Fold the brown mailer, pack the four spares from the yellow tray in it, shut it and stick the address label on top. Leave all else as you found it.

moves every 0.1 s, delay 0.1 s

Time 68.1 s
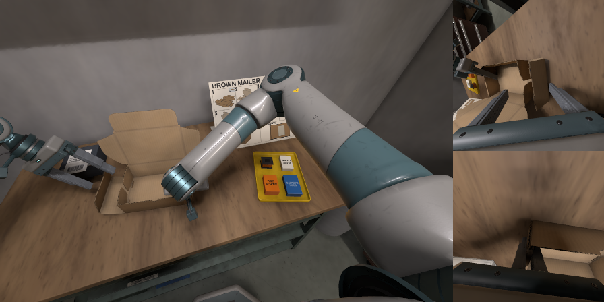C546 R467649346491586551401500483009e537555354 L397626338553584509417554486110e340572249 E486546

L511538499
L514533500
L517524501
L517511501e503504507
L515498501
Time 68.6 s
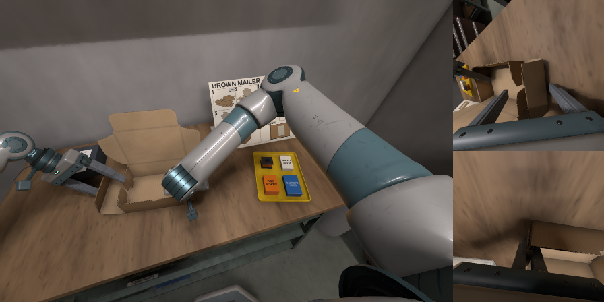C546 R467649346491586551401500483009e537555354 L401640338554584509418555486110e342579251 E486546

L514487501
L516481501
L521477502
L525476503
L528478503501500499500
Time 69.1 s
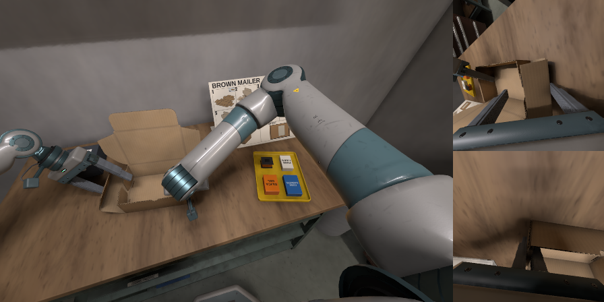C546 R467649346491586551401500483009e537555354 L407635339554584509417554486111e342576253 E486546

L528482503501500497500
L528486503501500496500
L526490503501500495500
L515497501501500495500
L503504500501500497473
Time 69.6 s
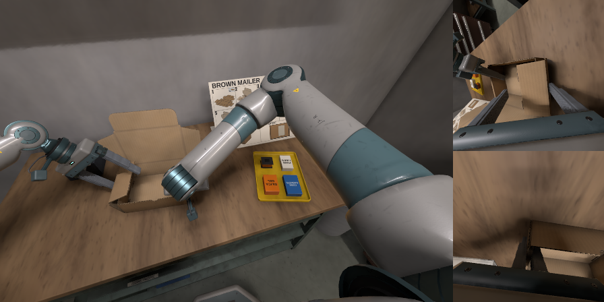C546 R467649346491586551401500483009e537555354 L416629340556582510419557486111e343576256 E486546

L493509499500500501500
L491511498499500506469
L494512498497500513500
L499512498496500518493
L500513499496500522500
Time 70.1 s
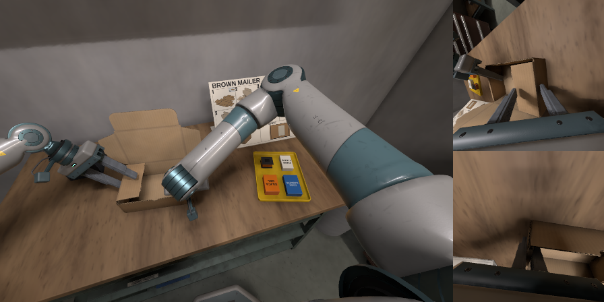C546 R467649346491586551401500483009e537555354 L415632340553584509417554486063e343577257 E486546

L501513500496500523496
L500513499496500524500
L499514499496500524494
L497513499497500524500e517493534
L497513499497500523490e519495534
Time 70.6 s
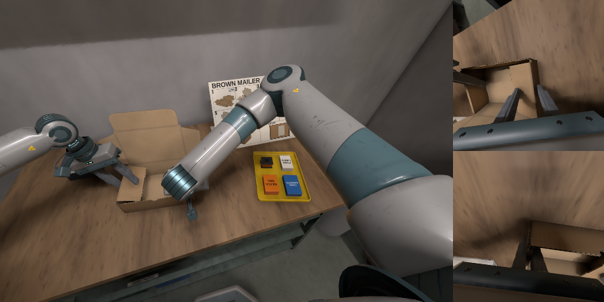C546 R467649346491586551401500483009e536555354 L414637340525597504405525484047e348574269 E486546

L495511499497500519492e516494528
L496510499498500514492e513498521
L495509499
L495508498501500504490
L495510496508499503500
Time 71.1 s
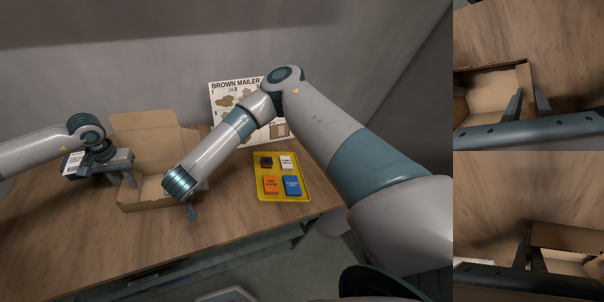C546 R467649346491586551401500483009e536555354 L412642340501600500401501483031e353572278 E486546

L497512494516499503492
L496512490522500504500
L497511488524500504492
R501500500 L497509489525500504500
L498507491525500504500
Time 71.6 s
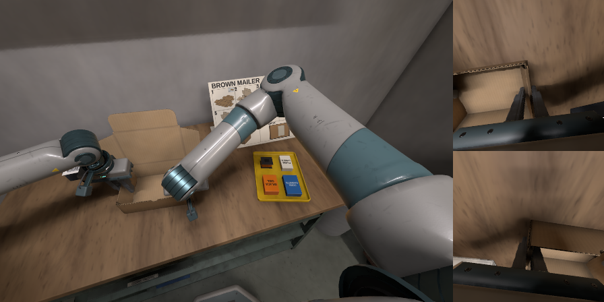C546 R466649346490586551402500482009e536555354 L410645338496597524401500483017e347576267 E486546

L499504494523500504500
L499502495520500504492
L500500497514500503492
L501500497507501501495
L502500498502501501495
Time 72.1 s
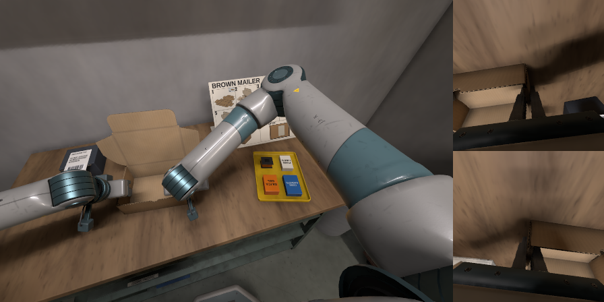C546 R466649346490586550402500482009e537555354 L410646337491586550402500482010e345581258 E486546

L502500498500501500495
hold
hold
hold
hold
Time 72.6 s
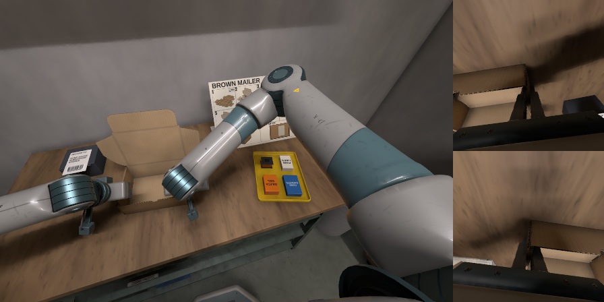C546 R466649346490586551402500482009e537555354 L410646337491586551402500482009e345581258 E486546

R502500500500502500533
R501500500
hold
hold
R500498499 L501500499
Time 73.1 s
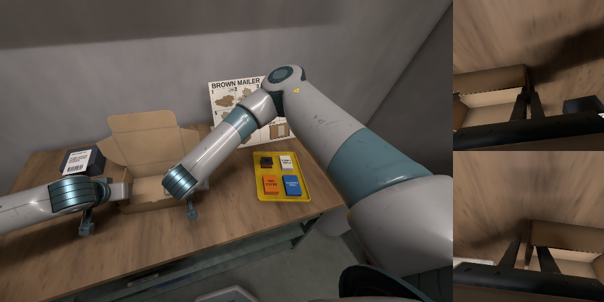C546 R467649346491586550401500483042e536555354 L410646336491586551402500482009e344581258 E486546

R502481497e501485500 Le499500498
R504460494e503469500
R505442490e506455500
R504435488e506452498
R497438489498499500500e504457496
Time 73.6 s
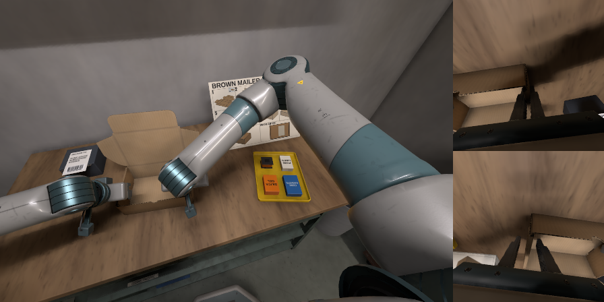C546 R467640345491586551401500483042e537548354 L410646336491586551401500483008e344581257 E486546

R487445492495499501492e505461496
R468461497489498502500
R450478502484498503482
R437491505481497504500
R432499507479497504484
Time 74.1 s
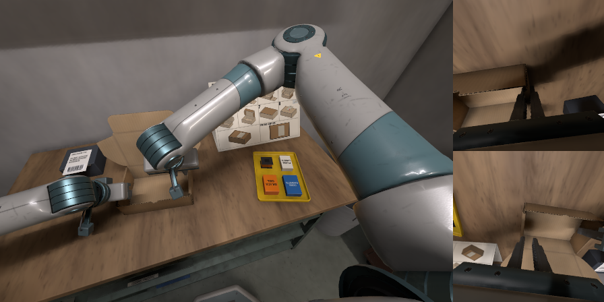C546 R457621343489591540402496482016e536536353 L410646336491586551401500483008e344581257 E486546

R430503506479497505500
R431507505478497505500
R431509503479497505500e460533491
R431511502479497505500e455533487
R431515498483497505500
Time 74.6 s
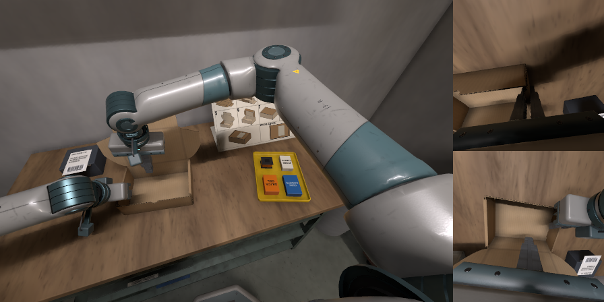C546 R430623345484598511403486481000e522547350 L410646336491586551401500483008e344581257 E486546

R435519496487498504500
R452520495492499503500
R473520497 L501500500500500500508
R490518498
R498517499
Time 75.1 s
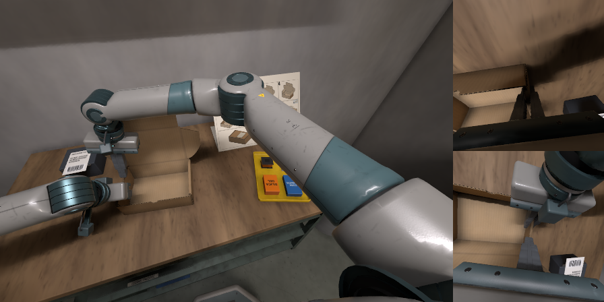C546 R410629344481598496404480482000e508556344 L410646336492585551401500483009e345581257 E486546

R501516499 L501502500
R501515500 L501505500
R501518500 L501507500
R501522500 L501509500
R501524500 L502511500
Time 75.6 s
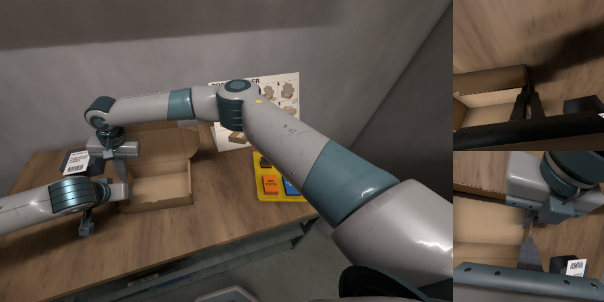C546 R409633345479598496404479482000e507559345 L409647337491585552401500483010e344581258 E486546

R500526500 L502511500
hold
hold
R500526500
hold
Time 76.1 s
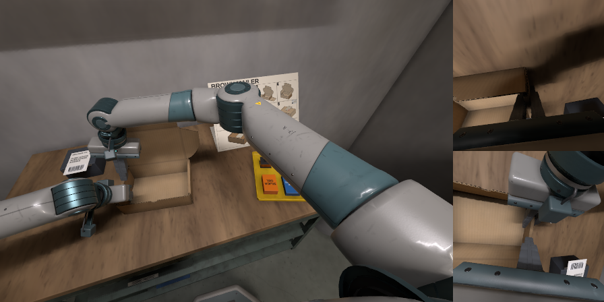C546 R408634346478597496404478482000e506560346 L409649338491585551401500483010e343583258 E486546

hold
hold
hold
R500513500e498501498 L502501500
R500500500 L503499499500500500535
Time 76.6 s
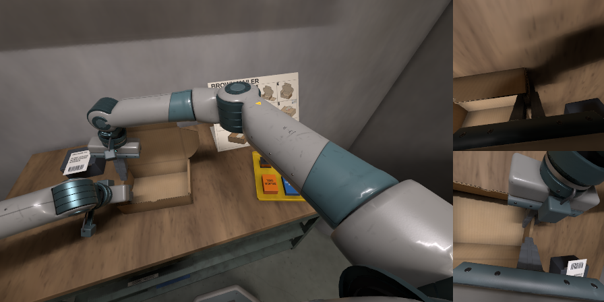C546 R408634346478597496404478482000e507560346 L409650338491585551401500483010e343583258 E486546

R500490500
R503481501
R514471500
R531466500 L503494498
R549469497 L503474495
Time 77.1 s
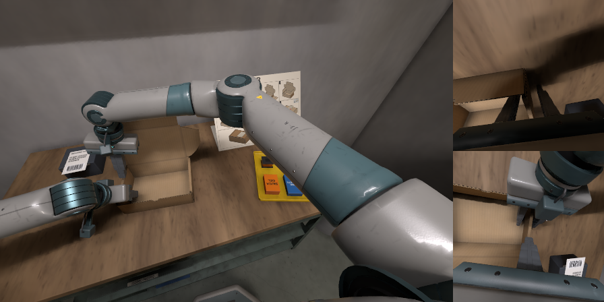C546 R410629345480598496404479482000e509555344 L411649336492586551401500483045e345582257 E486546

R563476495500499500514e559483523 L503452493e497489499
R571484495501496500507e565486522 L500436493499499500500e494464504
R574489496501493500500e568490519 L498434494498497499500
R574495498502487499510e566496515 L496445497496492495500
R573499500503481499520e564498511 L495461500493487491500
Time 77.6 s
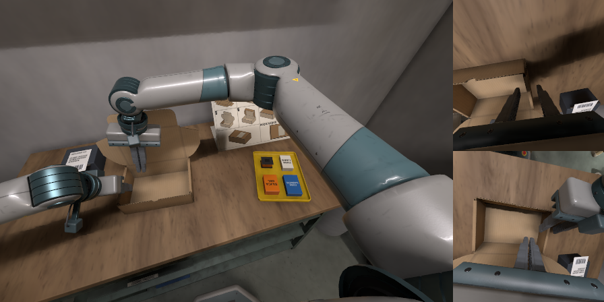C546 R435620344479598497405479477004e536549354 L410631334491586550402501482045e343571258 E486546

R572502501504477498500 L494473503491483489500
R573504502505474498509 L493479505489481487500
R574504502505474498500 L493479506489480487500
R575505501505474499510 L493479507489480487500
R575505500504474499500e568502495 L492479507489480487500
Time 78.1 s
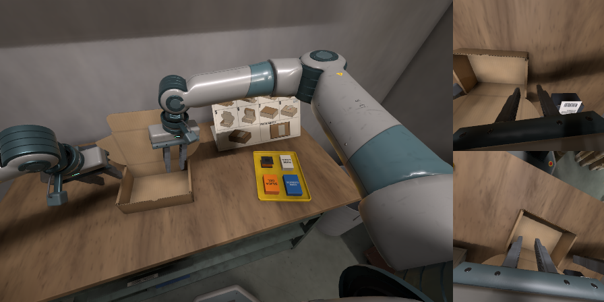C546 R463620345481598497417482448043e562548356 L407619335495593537410512459045e343565261 E486546

R575506501504474499510e569500491 L491480506489480487500
R575505501505474498500e567501488 L491480506490480487500
R574504501505474498510e569501484 L491481506490480487500
R573504500505474498500e566502481 L491480506490480487500
R573504500505474499510 L491481506489480487500
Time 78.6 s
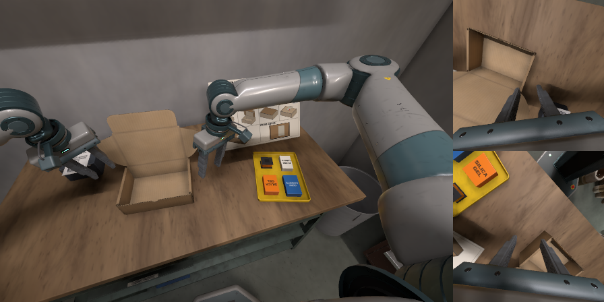C546 R491623346483598498440488421063e590549351 L403613338504597523428519434045e343562262 E486546

R573504501505474499500 L491480506489480487500
R575506502505475499509 L491481506489480486500
R575506502505475499500 L491480506490480487500
R575505501505475499511 L490481505490479487500
R572506501505474499500 L491481505490480487500
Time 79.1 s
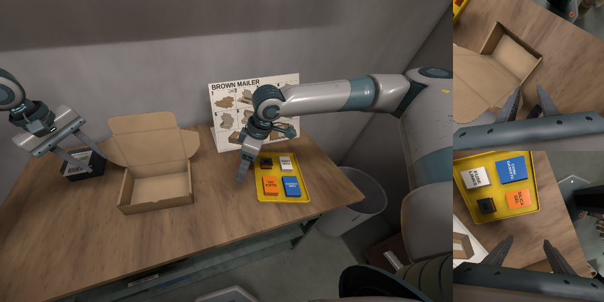C546 R520627347484599499471494405093e617552337 L399606341518598512452519414045e343560263 E486546

R566509501505475498500 L491481505489480487500
R550523501504481499500 L491481505489480487500
R533535500503488499500e520512481 L490482505489480487500
R517532499e509512491 L490482506490480486500
R508520500e501508498 L490482506490480486500
